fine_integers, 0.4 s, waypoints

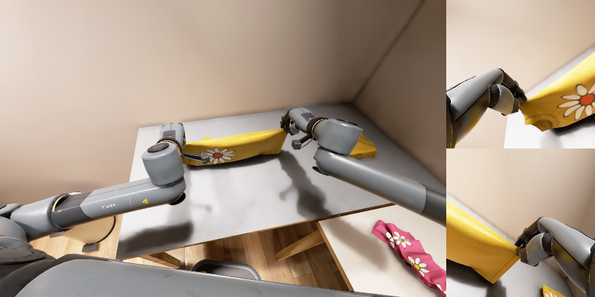R 588 -174 976, 37 11 -92, 88 26 39, 0, tips 18 45 120, 25 60 125, 6 59 125, -13 52 121. L 480 188 974, 37 11 -92, -88 -27 -39, 0, tips 14 -51 119, 24 -51 123, 6 -56 124, -13 -50 121. Base. Camera 126 8 1407, 62 7 -78, 11 -99 0
58762,-17396,97553,17145,22984,4605,0,1780,4517,12015,2465,5986,12503,560,5940,12483,-1301,5206,12118,48042,18820,97430,-22554,16644,-3394,0,1423,-5112,11869,2390,-5135,12296,560,-5559,12422,-1283,-5003,12127,0,0,0

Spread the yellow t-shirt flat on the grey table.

54523,-18681,93109,17305,23178,4313,0,2196,7161,10522,2265,3680,11470,560,4788,11912,-1310,5199,12119,43810,17623,92992,-22720,16786,-3131,0,2169,-7313,10509,2243,-3536,11438,560,-4551,11871,-1307,-5074,12127,0,0,4
